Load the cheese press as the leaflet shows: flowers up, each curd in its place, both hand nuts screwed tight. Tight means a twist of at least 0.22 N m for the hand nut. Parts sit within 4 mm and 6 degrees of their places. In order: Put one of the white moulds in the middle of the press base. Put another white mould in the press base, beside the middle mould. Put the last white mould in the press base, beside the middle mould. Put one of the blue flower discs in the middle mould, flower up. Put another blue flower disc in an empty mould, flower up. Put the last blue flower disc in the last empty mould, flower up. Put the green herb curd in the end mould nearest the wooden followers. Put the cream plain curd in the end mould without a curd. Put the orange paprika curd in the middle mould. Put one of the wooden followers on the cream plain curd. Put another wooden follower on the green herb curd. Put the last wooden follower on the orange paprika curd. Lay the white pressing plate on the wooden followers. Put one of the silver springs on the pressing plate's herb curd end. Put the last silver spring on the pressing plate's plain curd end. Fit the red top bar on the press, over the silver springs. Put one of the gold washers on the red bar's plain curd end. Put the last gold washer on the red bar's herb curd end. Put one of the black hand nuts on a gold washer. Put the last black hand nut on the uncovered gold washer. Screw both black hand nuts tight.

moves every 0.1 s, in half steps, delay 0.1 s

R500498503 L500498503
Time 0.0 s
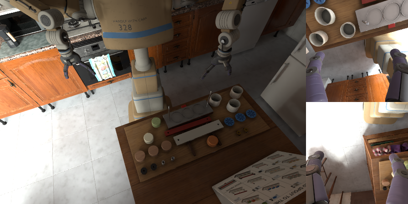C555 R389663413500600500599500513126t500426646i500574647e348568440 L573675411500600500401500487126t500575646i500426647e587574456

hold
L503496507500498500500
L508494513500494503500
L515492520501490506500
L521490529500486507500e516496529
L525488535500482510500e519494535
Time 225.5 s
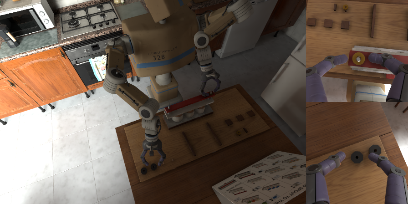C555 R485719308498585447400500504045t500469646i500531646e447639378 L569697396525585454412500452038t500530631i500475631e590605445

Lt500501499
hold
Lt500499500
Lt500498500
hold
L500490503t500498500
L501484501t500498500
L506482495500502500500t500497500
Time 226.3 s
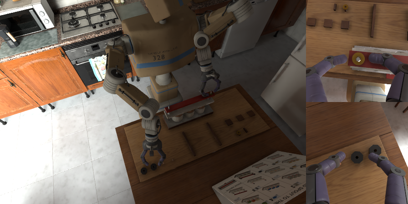C555 R485719308498585447400500504045t500469646i500531646e447639378 L569697396526585454412500452038t500529630i500475631e590605445

L514486485499504499500
L526496469497506500500t500498500
L537508454497508500500
L549522440496514498500
L555532435493518498500
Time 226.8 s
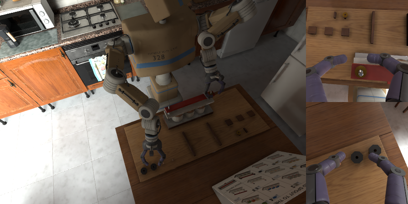C555 R485719308498585447400500504045t500469646i500531646e447639378 L575696387523584452410500457035t500526630i500475631e598609445

L559538434492522500500e557548498
L562540434492526500500
L562544431490528498500e565568504
L562548434490528498500e565582504
L559546440489528499500e556580506
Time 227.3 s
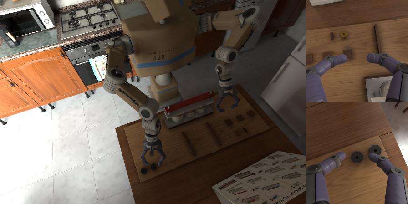C555 R485719308498585447400500504045t500469646i500531646e447639378 L589706370515582444403500475035t500526630i500475631e609620445

L554544444489526499500e545574508
L547538450492520500500e525562501
L539532460492516500500
L529526469494512500500
L521522476496508501500
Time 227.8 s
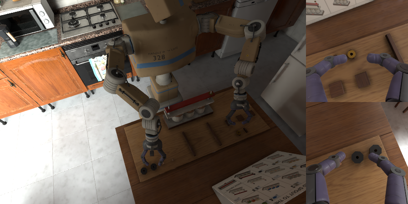C555 R485719308498585447400500504045t500469646i500531646e447639378 L604719355503578437400500496035t500526630i500475631e619638445

L512512484496506501500
L507506493
L503502497
hold
hold
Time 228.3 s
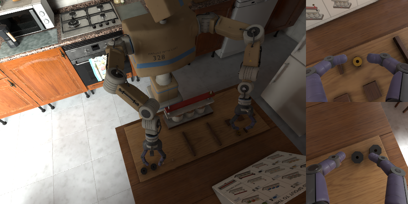C555 R485719308498585447400500504045t500469646i500531646e447639378 L607722351500576436400500499035t500526630i500475631e619641445

hold
L498496504
L498498504
L498504504
L498512504
L500522503
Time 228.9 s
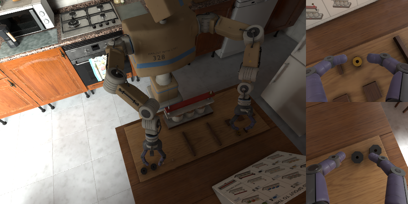C555 R485719308498585447400500504045t500469646i500531646e447639378 L606723351500576435400500499035t500526630i500475631e619642445

L499532501
L497536503
L498532504
L498526504
L500518503
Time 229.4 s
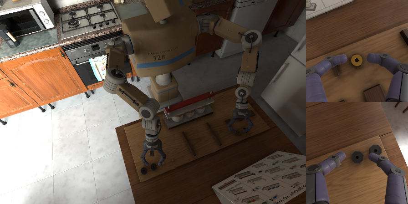C555 R485719308498585447400500504045t500469646i500531646e447639378 L606732351500576436400500499035t500526630i500475631e618647443

L499508501
L498506504
hold
hold
hold
